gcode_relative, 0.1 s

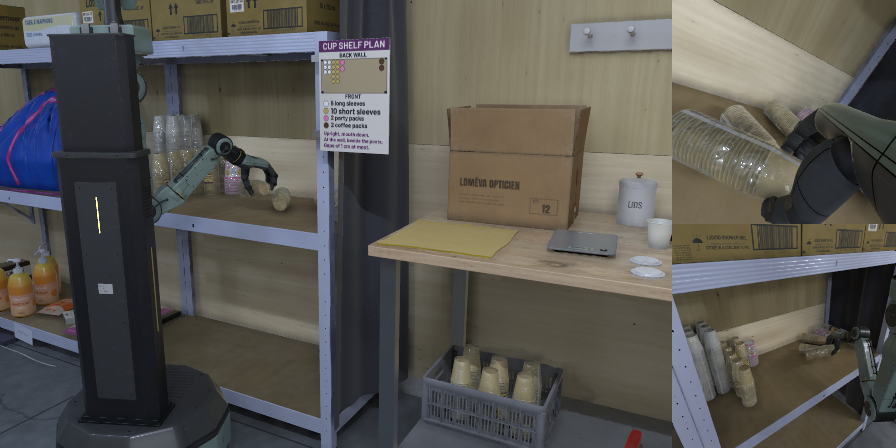R 397 -350 939, 32 -7 -94, 62 -74 26, 55, tips 19 19 148, 27 95 150, 5 91 150, -16 87 145. Base. Camera -1814 -900 1326, 97 11 -23, 11 -99 -1

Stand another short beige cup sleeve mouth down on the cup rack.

G91 G1 X2.5 Y3.6 Z2.4 A-0.7 B0.0 C1.1 S40.0
